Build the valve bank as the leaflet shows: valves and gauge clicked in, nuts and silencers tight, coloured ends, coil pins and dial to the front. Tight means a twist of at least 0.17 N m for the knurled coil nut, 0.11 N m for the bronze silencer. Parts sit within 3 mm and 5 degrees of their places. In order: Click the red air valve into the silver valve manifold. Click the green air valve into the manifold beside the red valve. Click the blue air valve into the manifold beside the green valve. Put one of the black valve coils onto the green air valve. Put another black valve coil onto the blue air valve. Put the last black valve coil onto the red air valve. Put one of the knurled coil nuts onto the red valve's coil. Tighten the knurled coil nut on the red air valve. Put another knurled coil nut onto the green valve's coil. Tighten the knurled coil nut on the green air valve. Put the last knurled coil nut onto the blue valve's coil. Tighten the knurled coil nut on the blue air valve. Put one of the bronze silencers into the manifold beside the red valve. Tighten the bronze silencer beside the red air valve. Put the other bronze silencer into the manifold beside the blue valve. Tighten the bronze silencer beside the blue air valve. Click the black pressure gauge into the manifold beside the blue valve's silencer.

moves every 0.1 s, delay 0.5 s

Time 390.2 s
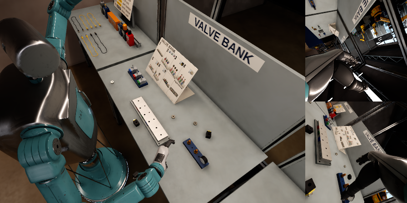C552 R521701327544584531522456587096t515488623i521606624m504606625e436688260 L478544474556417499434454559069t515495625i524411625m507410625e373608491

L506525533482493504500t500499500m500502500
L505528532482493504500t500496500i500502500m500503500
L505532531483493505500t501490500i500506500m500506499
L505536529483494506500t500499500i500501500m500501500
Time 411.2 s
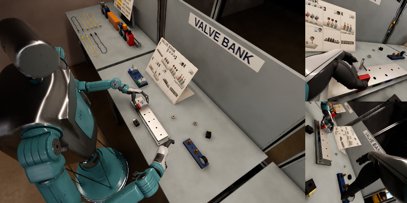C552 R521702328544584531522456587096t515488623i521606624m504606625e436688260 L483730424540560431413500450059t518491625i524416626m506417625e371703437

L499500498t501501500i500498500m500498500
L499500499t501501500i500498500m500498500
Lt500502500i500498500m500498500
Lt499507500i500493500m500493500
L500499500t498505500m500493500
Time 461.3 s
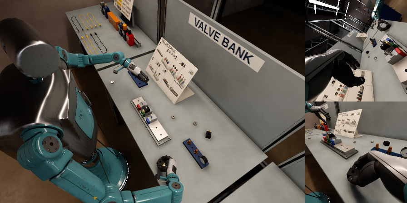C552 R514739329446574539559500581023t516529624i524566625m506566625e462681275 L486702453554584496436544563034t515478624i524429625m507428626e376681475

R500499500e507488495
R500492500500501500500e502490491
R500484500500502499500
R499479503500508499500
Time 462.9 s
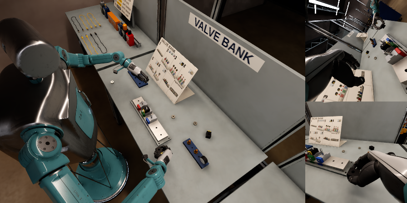C552 R511724342469575559589500546022t516529624i524566626m506566625e462659252 L486702453554584496436544563034t515478624i524429625m507428626e376681475

R496490519500518499500
R495490521500519499500
R495490523500520500500e489534522
R494490525500520500500e493533528
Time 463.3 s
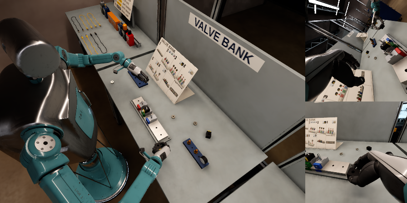C552 R509722347476574562593500536022t516529624i524566626m506566625e463658252 L486702453554584496436544563034t515478624i524429625m507428626e376681475

R493490526500520499500e494533534
R493490526500520499500t502523492i498488496
R493490526500520500500
R492491527500519500500
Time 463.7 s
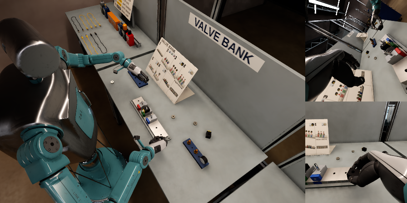C552 R508718355492575566599500512022t516529624i524566626m506566625e455673255 L486702453554584496436544563034t515478624i524429625m507428626e376681475

R492491527500519500500
R492491527500519500500
R493491527499519500500e497510556
R493492528499519500500e498505557
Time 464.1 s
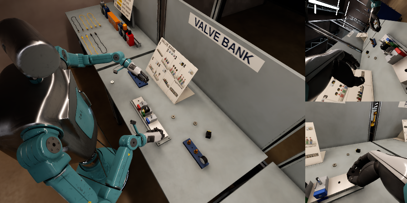C552 R505713367515574565598500478022t516529624i524566625m506566625e451690274 L486702453554584496436544563034t515478624i524429625m507428626e376681475

R493492528500519500500e496501557
R493492528500519500500e494497556
R493493528500519500500e499490554
R492496528500519500500e506484550
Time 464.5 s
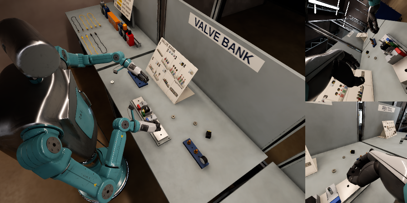C552 R503709376530574560589500455022t516529624i524566625m506566625e448697291 L486702453554584496436544563034t515478624i524429625m507428626e376681475

R494505521500517500500e507484537
R497516510500514500500e504489522
R499518503500508500500e503494509
R500513500e503497502
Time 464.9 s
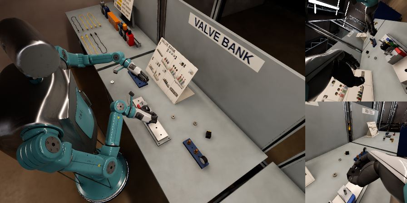C552 R500706389548574547570500429022t516529624i524566625m506566625e446696321 L486702453554584496436544563034t515478624i524429625m507428626e376681475

R500506500e503499499
hold
hold
hold
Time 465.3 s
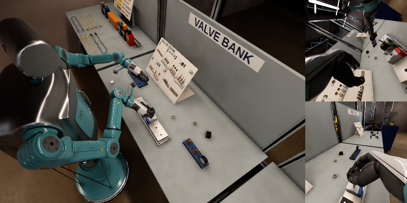C552 R499708395557574535553500415022t516529624i524566625m506566625e448691331 L486702453554584496436544563034t515478624i524429625m507428626e376681475

R500500500499500500500
R500502501498500500500
R500504502498500500500e504496503
R500505501e506496501
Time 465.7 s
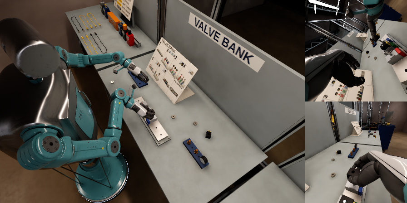C552 R499712396558574534551500414022t516529624i524566625m506566625e449691331 L486702453554584496436544563034t515478624i524429625m507428626e376681475

R500505500e506497500
R500505500e504498500
R500506500e504498500
R499506500e503499499
R500506500e501499500
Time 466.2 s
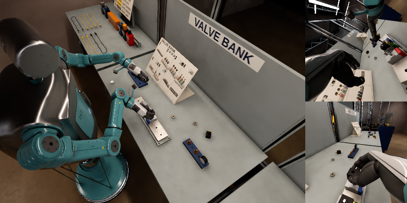C552 R499713396558575532551498414022t516529624i524566625m506566625e450690332 L486702453554584496436544563034t515478624i524429625m507428626e376681475

R500505499e501499500
R500506499e501500500
R500506500e501500500
R500505500e501500501
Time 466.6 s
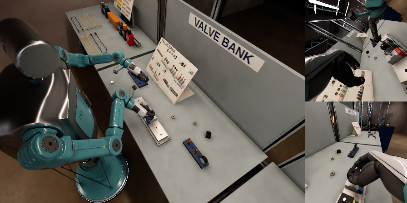C552 R499715396558575532551498414022t516529624i524566625m506566625e452689332 L486702453554584496436544563034t515478624i524429625m507428626e376681475

R500505500e501499500
R500506500e501499500
R500506500e501499501
R500505500e502499500
